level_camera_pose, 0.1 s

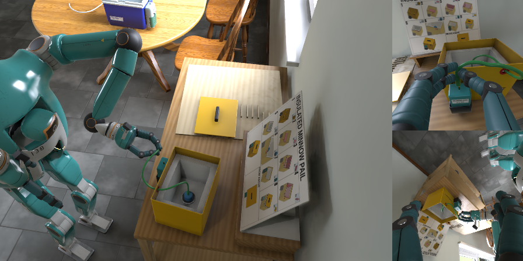R -384 719 418, 22 95 22, -71 0 71, 126, tips 0 -75 146, 12 74 147, -12 74 147. L -135 920 673, 91 28 -30, -34 13 -93, 0, tips 0 8 146, 12 -7 147, -12 -10 146. Base. Camera 1942, 0 77 64, 100 0 0
R404680354522595522429500571126t500500500i500500500m500500500 L466730418591528470466513407000t500500500i500500500m500500500 B500500500

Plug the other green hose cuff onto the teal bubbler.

L468731418593521470467513406000t500481490i500515493m500513494
